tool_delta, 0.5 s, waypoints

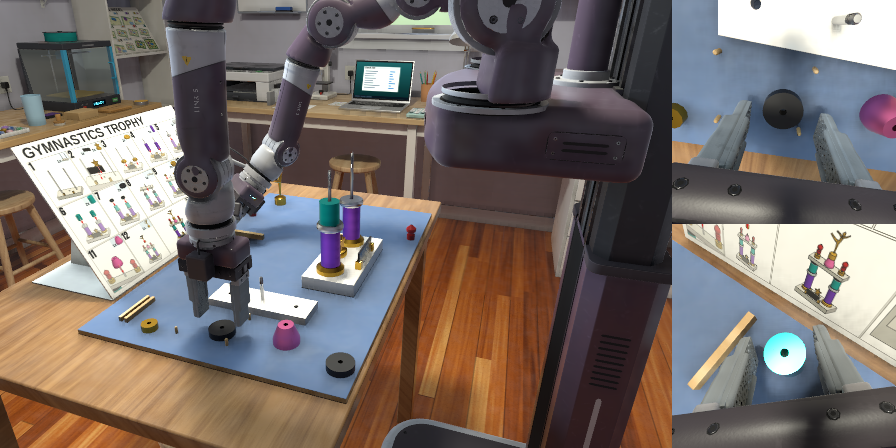R -260 424 941, -64 71 -30, -43 0 90, 54. L -177 420 628, 0 100 0, 94 0 -34, 60. Base. Camera 471, 0 40 92, 100 0 0

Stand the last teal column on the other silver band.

R498501502500500500460 L500500500 B500500500
